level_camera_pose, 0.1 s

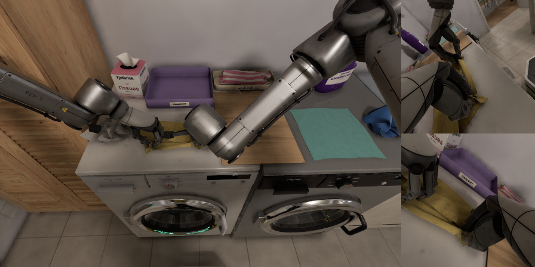R -12 520 413, -1 100 0, -2 0 100, 0, tips 18 46 132, 25 60 134, 6 59 134, -11 56 132. L -174 535 418, 2 100 0, -100 2 -5, 3, tips 18 -46 129, 24 -62 133, 7 -67 133, -11 -67 132. Base. Head 0 49. Camera 548, 0 75 66, 100 0 0
R497630353499600500498500600000t500500500i500500500m500500500r500500500 L457634355502600500400502495003t500500500i500500500m500500500r500500500 B500500500 E500500

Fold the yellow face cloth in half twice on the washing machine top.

Rt501512495i498491497m500498499 L457634355502600500400502495000t499496499i500504499m500503500r500503500
